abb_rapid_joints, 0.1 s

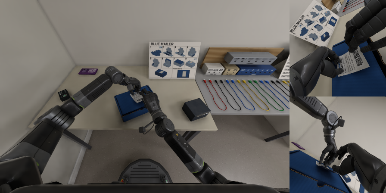R joints 5 13 -38 113 -48 -20 58, 469 11 947, 79 35 -50, 45 21 87, 26, tips 15 26 125, 24 67 125, 6 67 125, -10 41 66, -22 39 60. L joints 56 27 -55 87 58 -65 -1, 546 63 900, 1 0 -100, -67 74 -1, 18, tips 13 -29 125, 21 -62 125, 4 -62 125, -13 -62 121, -28 -65 109. Torso joints 322. Base. Head 0 49. Camera 80 0 1409, 64 0 -76, 0 -100 0
T_ROB_R: MoveAbsJ [4.6,13.2,-37.8,113.4,-48.5,-20.3,57.6], vmax, fine, tool0;
T_ROB_R: g_MoveTo 26.0;
T_ROB_R: Set_thumb [14.8,26.2,124.6];
T_ROB_R: Set_index [23.8,67.2,125.0];
T_ROB_R: Set_middle [5.9,67.1,124.9];
T_ROB_R: Set_ring [-10.2,40.6,66.3];
T_ROB_R: Set_little [-21.5,39.2,59.9];
T_ROB_L: MoveAbsJ [55.8,26.5,-55.0,86.7,57.5,-65.5,-1.5], vmax, fine, tool0;
T_ROB_L: g_MoveTo 18.3;
T_ROB_L: Set_thumb [12.9,-29.0,124.9];
T_ROB_L: Set_index [20.9,-62.2,125.3];
T_ROB_L: Set_middle [4.2,-62.4,125.5];
T_ROB_L: Set_ring [-12.6,-62.5,121.3];
T_ROB_L: Set_little [-27.8,-65.1,109.3];
Set_torso [321.9];
Set_base [0.0,0.0,0.0];
Set_head [-0.1,48.6];

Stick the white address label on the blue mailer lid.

T_ROB_R: MoveAbsJ [1.7,14.0,-36.9,115.5,-49.5,-19.5,57.7], vmax, fine, tool0;
T_ROB_R: g_MoveTo 25.5;
T_ROB_R: Set_thumb [14.3,26.5,124.5];
T_ROB_R: Set_index [23.8,67.3,125.0];
T_ROB_R: Set_middle [5.9,67.1,124.8];
T_ROB_R: Set_ring [-10.3,40.6,66.4];
T_ROB_R: Set_little [-21.3,39.3,59.9];
T_ROB_L: MoveAbsJ [55.2,26.4,-55.2,86.7,57.3,-65.0,-1.5], vmax, fine, tool0;
T_ROB_L: g_MoveTo 15.6;
T_ROB_L: Set_thumb [14.7,-31.7,124.7];
T_ROB_L: Set_index [21.0,-62.3,124.7];
T_ROB_L: Set_middle [4.2,-62.6,125.5];
T_ROB_L: Set_ring [-12.7,-63.0,121.1];
T_ROB_L: Set_little [-27.7,-65.0,109.3];
Set_base [0.0,-0.1,0.0];
Set_head [0.0,48.6];
